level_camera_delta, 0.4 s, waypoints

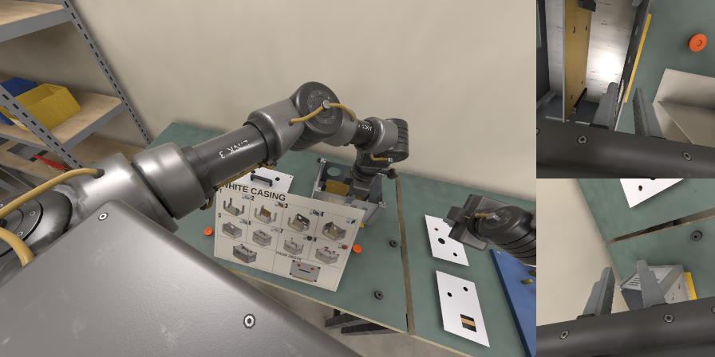R 489 477 259, 33 75 58, -36 67 -65, 29. L 284 592 392, -1 100 0, -29 -1 -96, 20. Base. Camera 732, 0 78 63, 100 0 0

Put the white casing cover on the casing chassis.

R500499500501500500500 L476454512501500500506 B500500500
